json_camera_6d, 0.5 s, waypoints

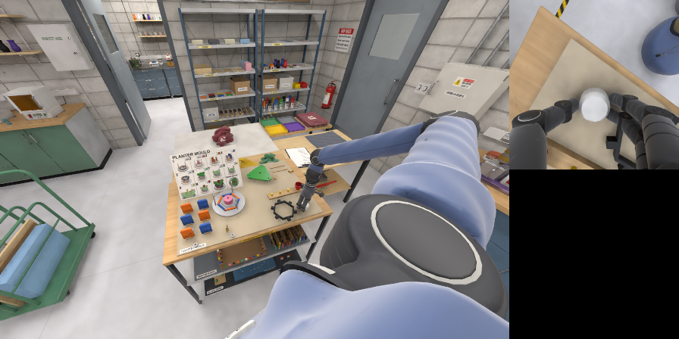R 315 220 1067, 0 76 65, -66 49 -57, 46, tips 0 -36 177, 15 34 179, -15 31 178. Base. Camera 1755, 0 -76 -65
{"arm": {"position": [0.315, 0.220, 1.067], "rotation": [0.755, 0.422, -0.502, -0.656, 0.490, -0.575], "gripper": 0.046, "thumb": [0.000, -0.036, 0.177], "index": [0.015, 0.034, 0.179], "middle": [-0.015, 0.031, 0.178]}, "base": [0.000, 0.000, 0.000]}

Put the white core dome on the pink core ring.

{"arm": {"position": [0.315, 0.202, 1.053], "rotation": [0.755, 0.422, -0.502, -0.656, 0.491, -0.573], "gripper": 0.028, "thumb": [0.000, -0.021, 0.173], "index": [0.015, 0.022, 0.175], "middle": [-0.015, 0.021, 0.175]}, "base": [0.000, 0.000, 0.000]}
